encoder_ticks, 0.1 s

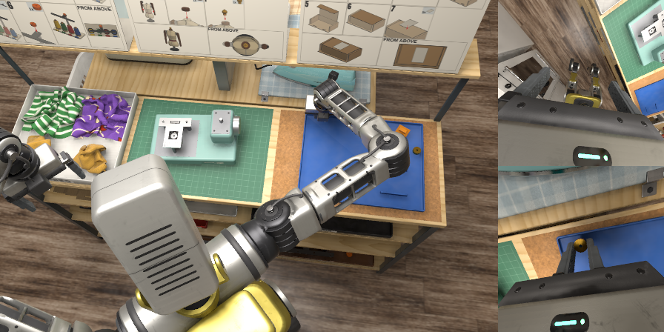R joints 60 100 -83 92 -95 56 -141, 318 -612 45, 17 -16 -97, -69 -72 0, 23. L joints 126 29 -83 85 -57 114 -114, 386 118 422, 0 0 -100, 0 -100 0, 110. Torso joints 445. Base. Camera -152 -64 1236, 36 -20 -91, -60 -80 -7
2730,3191,1103,3099,971,2686,448,23,3487,2373,1099,3020,1395,3351,753,110,445,0,0,2048

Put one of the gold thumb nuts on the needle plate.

2749,3219,1163,3163,979,2761,401,0,3487,2373,1099,3020,1395,3351,753,110,445,0,0,2048
